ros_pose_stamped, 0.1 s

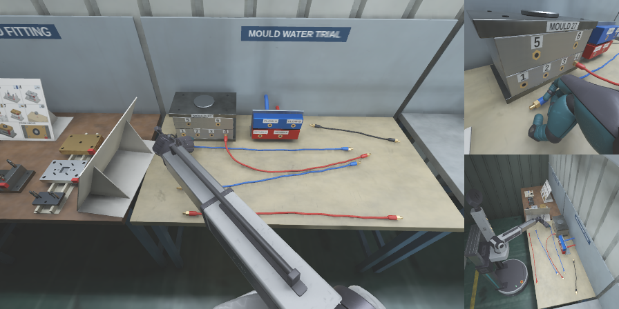R 781 432 32, 40 34 -85, 57 -82 -6, 15, tips 17 24 104, 17 71 105, 6 36 86, -8 32 78, -18 32 70. Base. Camera 32 174 822, 66 1 -75, 2 -100 0
pose: {position: {x: 0.7806, y: 0.4316, z: 0.0320}, orientation: {x: -0.919, y: -0.283, z: -0.254, w: 0.109}}
gripper: {position: 0.0148}
thumb: {thumb_x: 0.0173, thumb_y: 0.0238, thumb_z: 0.1040}
index: {index_x: 0.0171, index_y: 0.0713, index_z: 0.1051}
middle: {middle_x: 0.0061, middle_y: 0.0358, middle_z: 0.0861}
ring: {ring_x: -0.0084, ring_y: 0.0315, ring_z: 0.0784}
little: {little_x: -0.0181, little_y: 0.0322, little_z: 0.0703}
base: {forward: 0.0000, left: 0.0000, turn_left: 0.000}

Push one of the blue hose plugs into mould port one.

pose: {position: {x: 0.7839, y: 0.4307, z: 0.0318}, orientation: {x: -0.919, y: -0.283, z: -0.254, w: 0.109}}
gripper: {position: 0.0149}
index: {index_x: 0.0170, index_y: 0.0710, index_z: 0.1050}
middle: {middle_x: 0.0058, middle_y: 0.0362, middle_z: 0.0863}
ring: {ring_x: -0.0083, ring_y: 0.0314, ring_z: 0.0781}
little: {little_x: -0.0177, little_y: 0.0319, little_z: 0.0701}
